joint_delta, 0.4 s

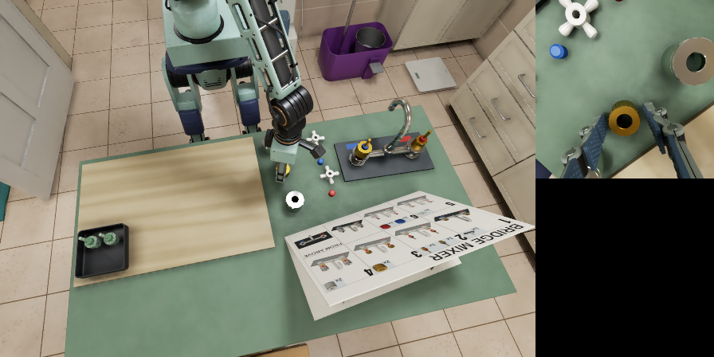R joints -11 39 12 108 -13 34 -34, 475 165 914, 0 0 -100, 91 -42 0, 54. Torso joints 431. Base. Camera 804 48 1639, -39 8 -92, 20 98 1

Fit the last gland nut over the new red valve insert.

R500499500500500501500476 B500500500
